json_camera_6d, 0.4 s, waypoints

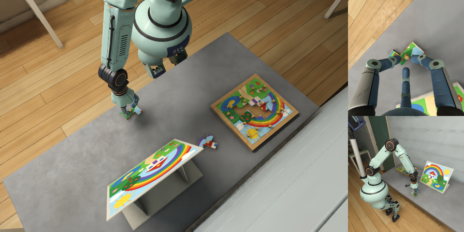R -204 -38 988, 2 42 91, 85 46 -24, 26, tips 0 -21 146, 19 11 147, -18 11 147. Base. Camera 932, -2 -42 -91
{"arm": {"position": [-0.204, -0.038, 0.988], "rotation": [0.522, -0.779, 0.348, 0.853, 0.465, -0.238], "gripper": 0.026, "thumb": [0.000, -0.021, 0.146], "index": [0.019, 0.011, 0.147], "middle": [-0.018, 0.011, 0.147]}, "base": [0.000, 0.000, 0.000]}

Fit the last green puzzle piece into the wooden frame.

{"arm": {"position": [-0.200, -0.024, 1.015], "rotation": [0.522, -0.775, 0.356, 0.853, 0.466, -0.236], "gripper": 0.026, "thumb": [0.000, -0.021, 0.146], "index": [0.019, 0.011, 0.147], "middle": [-0.019, 0.011, 0.147]}, "base": [0.000, 0.000, 0.000]}
